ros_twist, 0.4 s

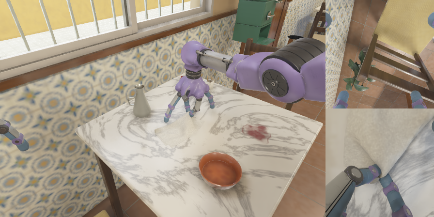R 677 -609 781, 3 -1 -100, 91 -42 3, 0, tips 0 -9 180, 116 0 177, 0 10 181, -116 0 177. L 798 74 998, 6 5 -100, -47 -88 -7, 195, tips 0 110 179, 110 0 179, 0 -110 179, -110 0 179. Camera 269 5 1326, 56 -60 -58, -74 -67 -3

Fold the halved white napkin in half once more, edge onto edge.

right_twist: {linear: {x: 0.000, y: -0.003, z: 0.001}, angular: {x: 0.00, y: 0.00, z: 0.00}}
right_gripper: {position: 0.000}
right_thumb: {thumb_x: 0.000, thumb_y: 0.000, thumb_z: 0.000}
right_index: {index_x: 0.000, index_y: 0.000, index_z: 0.000}
right_middle: {middle_x: 0.000, middle_y: 0.000, middle_z: 0.000}
right_ring: {ring_x: 0.000, ring_y: 0.000, ring_z: 0.000}
left_twist: {linear: {x: 0.000, y: 0.000, z: 0.000}, angular: {x: 0.00, y: 0.00, z: 0.00}}
left_gripper: {position: 0.195}
left_thumb: {thumb_x: 0.000, thumb_y: 0.000, thumb_z: 0.000}
left_index: {index_x: 0.000, index_y: 0.000, index_z: 0.000}
left_middle: {middle_x: 0.000, middle_y: 0.000, middle_z: 0.000}
left_ring: {ring_x: 0.000, ring_y: 0.000, ring_z: 0.000}
